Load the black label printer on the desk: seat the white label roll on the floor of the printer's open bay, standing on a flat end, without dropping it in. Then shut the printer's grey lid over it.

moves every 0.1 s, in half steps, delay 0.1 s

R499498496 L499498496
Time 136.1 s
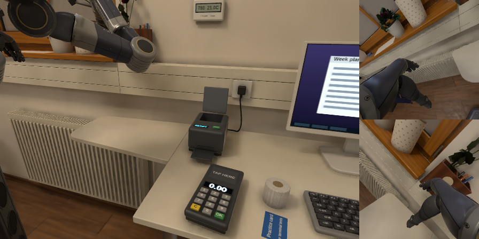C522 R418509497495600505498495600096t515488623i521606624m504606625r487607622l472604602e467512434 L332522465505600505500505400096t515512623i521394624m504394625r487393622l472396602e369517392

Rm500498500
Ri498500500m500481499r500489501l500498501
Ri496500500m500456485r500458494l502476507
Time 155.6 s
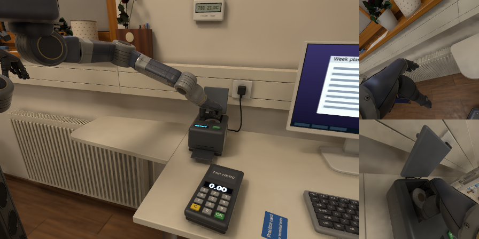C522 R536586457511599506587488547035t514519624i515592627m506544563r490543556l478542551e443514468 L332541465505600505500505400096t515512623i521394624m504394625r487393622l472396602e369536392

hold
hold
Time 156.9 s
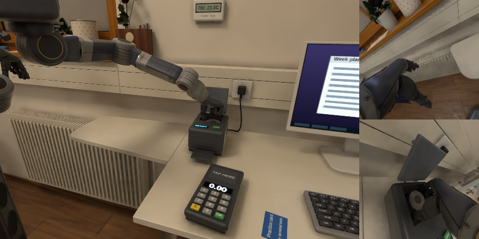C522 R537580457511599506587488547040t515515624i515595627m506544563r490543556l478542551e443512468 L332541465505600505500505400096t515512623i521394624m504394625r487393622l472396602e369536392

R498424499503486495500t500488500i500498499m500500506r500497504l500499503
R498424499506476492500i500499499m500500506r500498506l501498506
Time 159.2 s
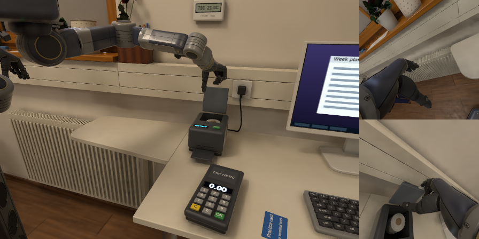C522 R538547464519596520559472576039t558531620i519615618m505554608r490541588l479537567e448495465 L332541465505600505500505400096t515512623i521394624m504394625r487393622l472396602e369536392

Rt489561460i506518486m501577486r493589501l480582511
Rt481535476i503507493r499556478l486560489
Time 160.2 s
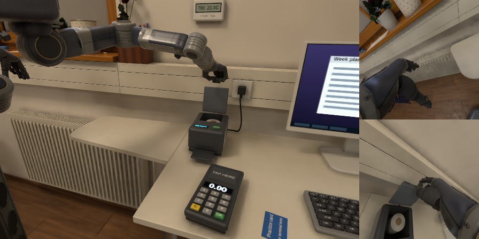C522 R538547464519596520559472576000t535581594i529615619m505540568r489536568l477536566e448495465 L332541465505600505500505400096t515512623i521394624m504394625r487393622l472396602e369536392

Rt500497501r501501494l501502494
R501504504t500498500m500500499r501500498l500500498
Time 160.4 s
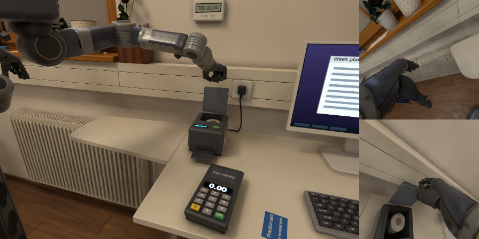C522 R538547464519596520559472576000t533580594i529611621m505540565r490537560l478537556e448495465 L332541465505600505500505400096t515512623i521394624m504394625r487393622l472396602e369536392

R505512517r500500499l500500499
R507522523t500499500
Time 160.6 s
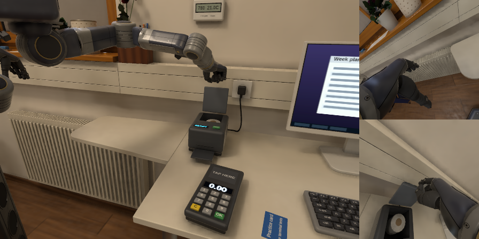C522 R538548465519596520559472576000t533578595i529610622m505540564r490537559l478537555e448496465 L332541465505600505500505400096t515512623i521394624m504394625r487393622l472396602e369536392

R506528519
R502530508
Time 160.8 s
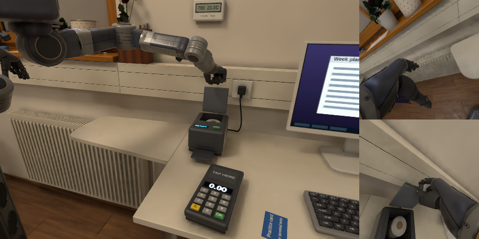C522 R539551468519596520559472576000t533578595i529610622m505540564r490537559l478537555e448497465 L332541465505600505500505400096t515512623i521394624m504394625r487393622l472396602e369536392

R498526501t499500500
R496514487
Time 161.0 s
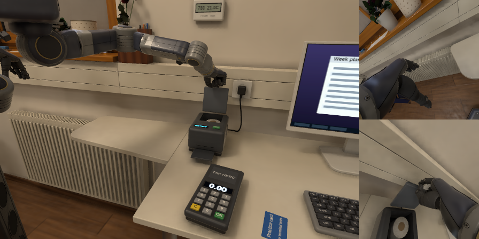C522 R539554469519596520559473576000t533578595i529610622m505540564r490537559l478537555e448499465 L332541465505600505500505400096t515512623i521394624m504394625r487393622l472396602e369536392

R491502471501500498500e508494493
R487494456505500496500
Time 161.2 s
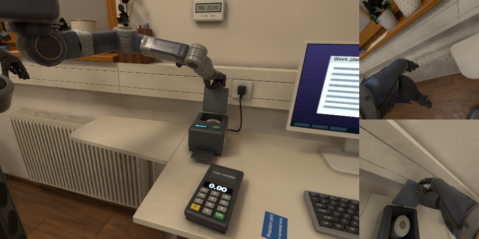C522 R539556467519596520559472576000t532578595i529610622m505540564r490537559l478537555e448501465 L332541465505600505500505400096t515512623i521394624m504394625r487393622l472396602e369536392

R481496445507500496500i500501499
R479502437505500496500
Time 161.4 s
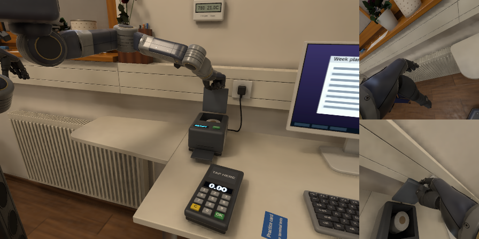C522 R537555461521595523558469575000t532578595i529611621m505540564r490537559l478537555e449499464 L332541465505600505500505400096t515512623i521394624m504394625r487393622l472396602e369536392

R479510437505500494500i500500499
R480518439507500494500i500499500
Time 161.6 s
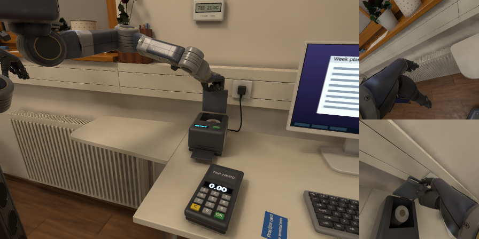C522 R535555456523594524558467575000t532578595i529611621m505540564r490537559l478537555e450500464 L332541465505600505500505400096t515512623i521394624m504394625r487393622l472396602e369536392

R481522443507500496500e523512480
R483528444505500496500i500499501e525514478
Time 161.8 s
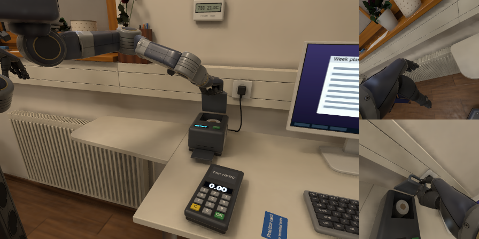C522 R533558450525593526557464574000t532578595i529611620m505540564r490538559l478537555e452501462 L332541465505600505500505400096t515512623i521394624m504394625r487393622l472396602e369536392

R485534448505498494500e526522476
R484538455507500494500e526524476
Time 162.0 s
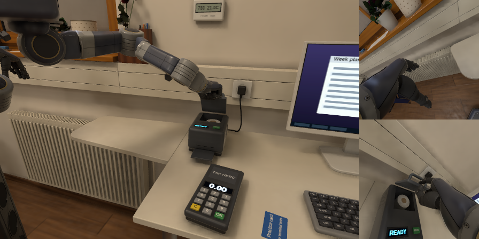C522 R532561444527592528556461573000t532578595i529611621m505540564r490538559l478537555e455502460 L332541465505600505500505400096t515512623i521394624m504394625r487393622l472396602e369536392

R487540462507500496500
R489538470505500496500
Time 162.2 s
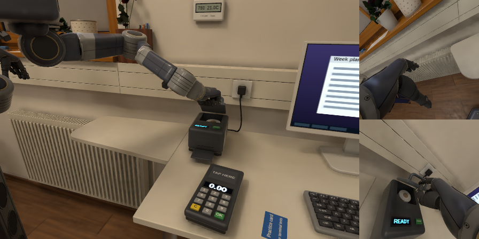C522 R530566440529591530555458572000t532578595i529610621m505540564r490538559l478537555e457505457 L332541465505600505500505400096t515512623i521394624m504394625r487393622l472396602e369536392

R491536476503500497500
R492530481503500497500
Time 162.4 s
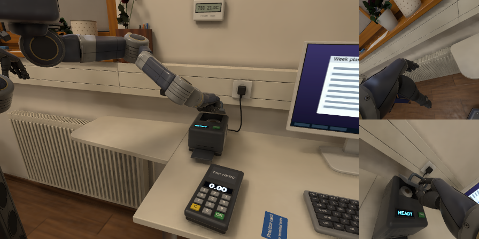C522 R529570437530590532555456571000t532578595i529610621m505540564r490538559l478537555e459508455 L332541465505600505500505400096t515512623i521394624m504394625r487393622l472396602e369536392

R495524485
R497520489501500498500
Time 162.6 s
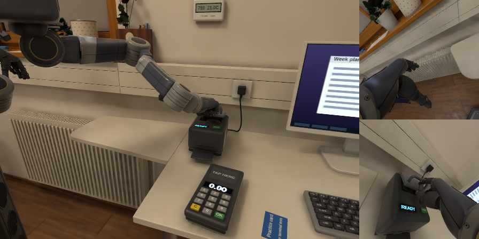C522 R529573435531589533554455571000t532578595i529610621m505540564r490538559l478537555e460511453 L332541465505600505500505400096t515512623i521394624m504394625r487393622l472396602e369536392

R498516492
R496514493502500499500e507502489
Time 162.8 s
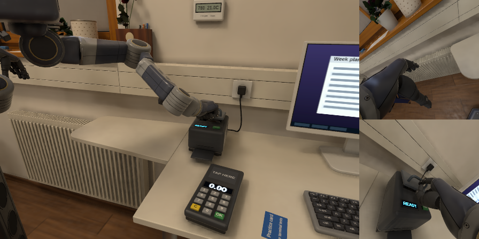C522 R529575434532589533554454571000t532578595i529610622m505540564r490538559l478537555e461513452 L332541465505600505500505400096t515512623i521394624m504394625r487393622l472396602e369536392

R496510495502500499500e507502489
R498508494
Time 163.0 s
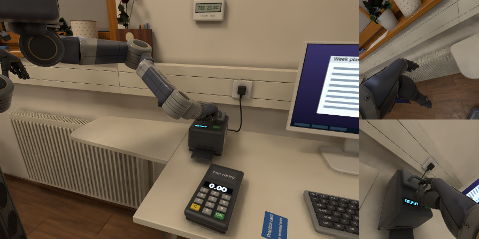C522 R528577434532589534554454570000t532578595i529610622m505540564r490538559l478537555e462513452 L332541465505600505500505400096t515512623i521394624m504394625r487393622l472396602e369536392

R499508496
hold
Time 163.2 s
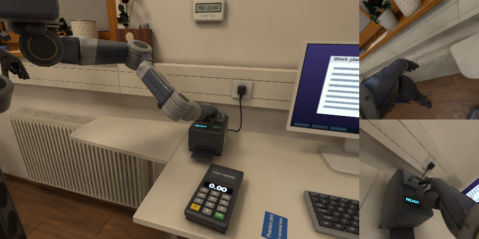C522 R528578434532588534554454570000t532578595i529610622m505540564r490538559l478537555e462514451 L332541465505600505500505400096t515512623i521394624m504394625r487393622l472396602e369536392

R499500496
hold
hold
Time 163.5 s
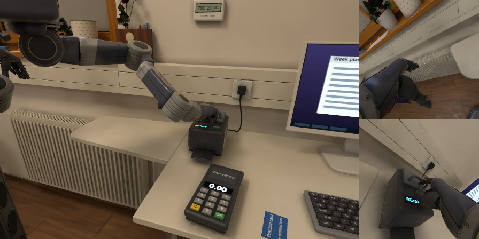C522 R528578434532588534554454570000t532578595i529610622m505540564r490538559l478537555e462515451 L332541465505600505500505400096t515512623i521394624m504394625r487393622l472396602e369536392

hold
R493492483502500499500
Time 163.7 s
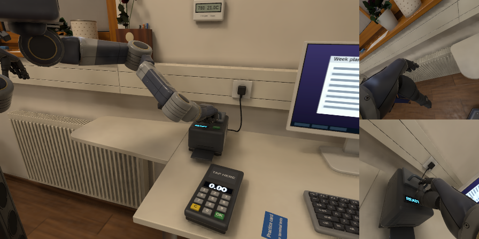C522 R528578433532588534554454570000t532578595i529610622m505540564r490538559l478537555e462515451 L332541465505600505500505400096t515512623i521394624m504394625r487393622l472396602e369536392

R488484468
R485470458500500500500
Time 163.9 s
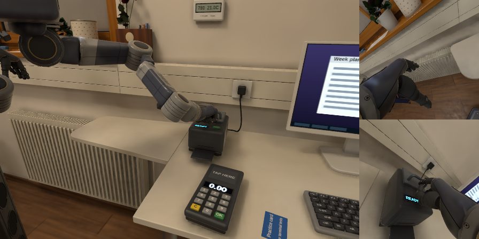C522 R527577430532588535554453570000t532578595i529610622m505540564r490538559l478537555e463515449 L332541465505600505500505400096t515512623i521394624m504394625r487393622l472396602e369536392

R482454455e512480486
R479436456497500503500e510470491
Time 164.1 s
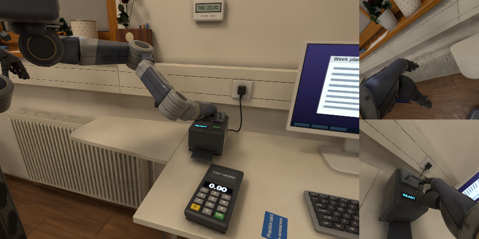C522 R526574427532588534554453570000t532578595i529610622m505540564r490538559l478537555e464514449 L332541465505600505500505400096t515512623i521394624m504394625r487393622l472396602e369536392

R476424461492500507500e504462499
R475422472490500509500e499460504
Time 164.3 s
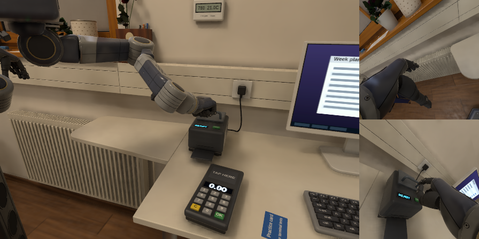C522 R524566422531589532554455571000t532578595i529610622m505540564r490537559l478537555e465511448 L332541465505600505500505400096t515512623i521394624m504394625r487393622l472396602e369536392

R477426480492500509500e495464506 Le500498500
R478436482494500508500e498472501
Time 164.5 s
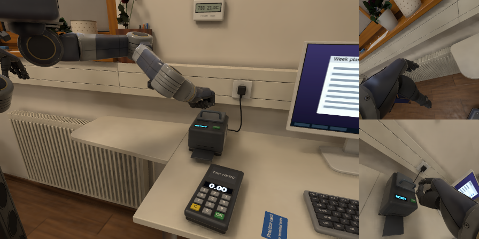C522 R521558419528592529556460573000t532578595i529610622m505540564r490538559l478537555e464506448 L332541465505600505500505400096t515512623i521394624m504394625r487393622l472396602e369536392

R481450485e499478498
R489472491499500502500
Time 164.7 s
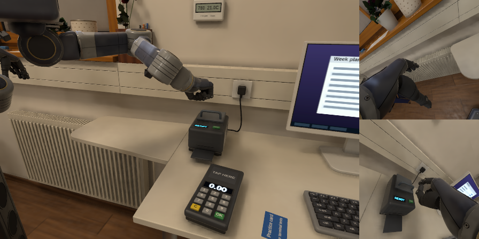C522 R518551418526593527557463573000t532578595i529610622m505540564r490538559l478537555e464503449 L332541465505600505500505400096t515512623i521394624m504394625r487393622l472396602e369536392

hold
hold
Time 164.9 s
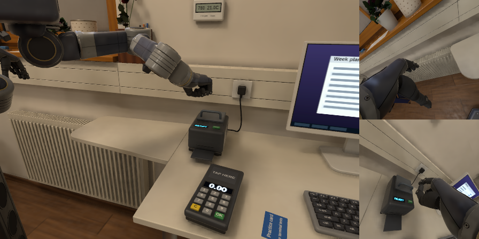C522 R518549417525593527557464574000t532578595i529610622m505540564r490538559l478537555e464501449 L332541465505600505500505400096t515512623i521394624m504394625r487393622l472396602e369536392

hold
R499500496
Rt500494507i499500500m500499504r500500501
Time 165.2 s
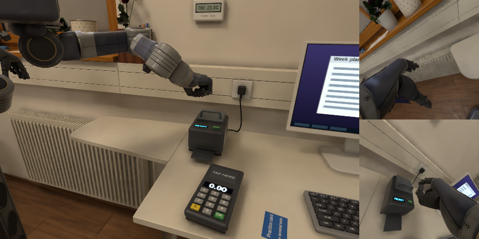C522 R518549417525593527557464574000t532578595i529610622m505540564r490538559l478537555e464501449 L332541465505600505500505400096t515512623i521394624m504394625r487393622l472396602e369536392

Rt497473523i496498502m500500524r500496511l501498504
Rt490439531i494497502m499526552r499507542l502497526
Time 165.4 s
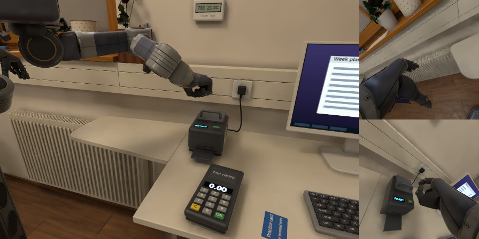C522 R518549417525593527557464574000t532575599i528610622m505539567r490537560l478537555e464501449 L332541465505600505500505400096t515512623i521394624m504394625r487393622l472396602e369536392

Rt487424522i494496502m499559555r497540561l498520549
Rt486438507m499558535r497568549l493560545
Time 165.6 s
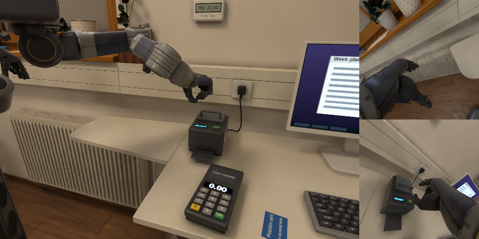C522 R518549417525593527557464574024t527539623i524608623m505548604r491535587l480532571e464501449 L332541465505600505500505400096t515512623i521394624m504394625r487393622l472396602e369536392

Rt491463497m500538510r495562521l492564523
Rt495484496m500519500r501529501l497547499
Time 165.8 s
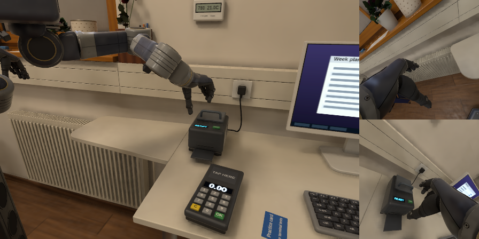C522 R518549417525593527557464574087t518498626i522606624m504593626r487584624l474572610e464501449 L332541465505600505500505400096t515512623i521394624m504394625r487393622l472396602e369536392

Rr501513497
Rr502506499
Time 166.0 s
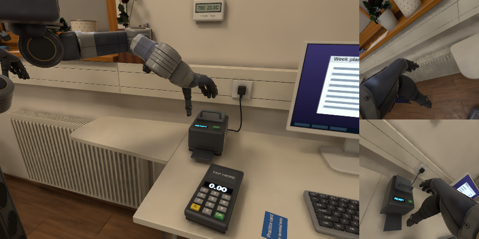C522 R518549417525593527557464574096t516489623i521606624m504602626r486601623l472599605e464501449 L332541465505600505500505400096t515512623i521394624m504394625r487393622l472396602e369536392

Rl500504498
hold
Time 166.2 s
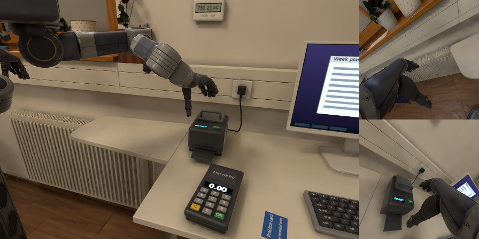C522 R518549417525593527557464574096t515488623i521606624m504606626r488606622l472602604e464501449 L332541465505600505500505400096t515512623i521394624m504394625r487393622l472396602e369536392

hold
hold
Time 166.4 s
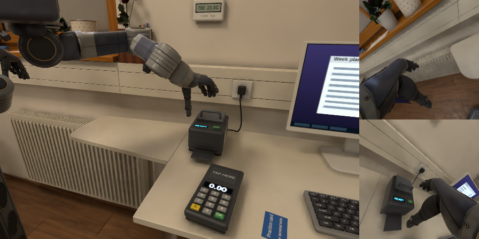C522 R518549417525593527557464574096t515488623i521606624m504606626r488607622l472604602e464501449 L332541465505600505500505400096t515512623i521394624m504394625r487393622l472396602e369536392

hold
hold
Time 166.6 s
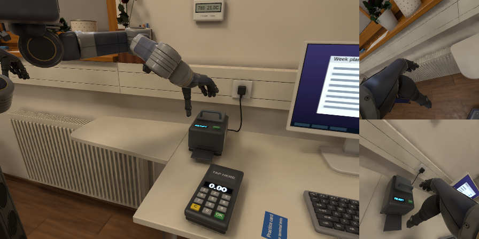C522 R518549417525593527557464574096t515488623i521606624m504606626r488607622l472604602e464501449 L332541465505600505500505400096t515512623i521394624m504394625r487393622l472396602e369536392

hold
hold
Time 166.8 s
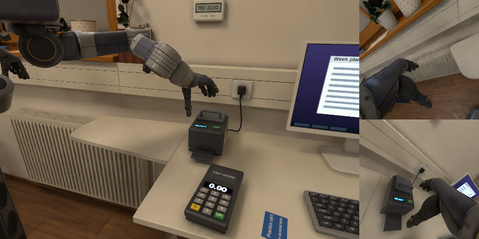C522 R518549417525593527557464574096t515488623i521606624m504606626r488607622l472604602e464501449 L332541465505600505500505400096t515512623i521394624m504394625r487393622l472396602e369536392

done
